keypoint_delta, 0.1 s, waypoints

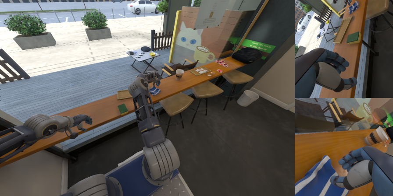R 87 661 830, -5 100 2, 65 2 76, 29, tips 13 19 105, 18 60 105, 3 60 105, -11 60 102. L -344 516 276, 0 100 0, -23 0 -97, 28, tips 12 -19 104, 18 -60 105, 3 -59 105, -10 -60 102. Head -28 46. Camera 713, 0 72 70, 100 0 0

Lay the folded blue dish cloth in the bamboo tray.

R495509496497500494504500503t500497500i500503500m500503500r500503500 L500501500500499495501499504t500500500m500499500 E501500
